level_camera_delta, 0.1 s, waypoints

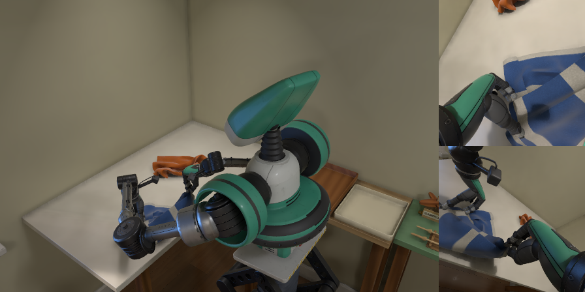R -120 940 1233, -10 99 9, -73 -13 67, 0, tips 13 39 123, 24 49 125, 6 43 123, -10 43 56, -22 42 51. L -311 1049 1172, 22 92 -32, 30 -38 -88, 59, tips 8 15 121, 21 -59 126, 4 -58 125, -10 -40 66, -21 -39 60. Base. Camera 1072, 0 51 86, 100 0 0

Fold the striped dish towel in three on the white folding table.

R500500500500500500500t504512495i497490496m499498498r500500500l500500500 L505500487500499501499t500500500m500500499r500501500l500501500 B500500500
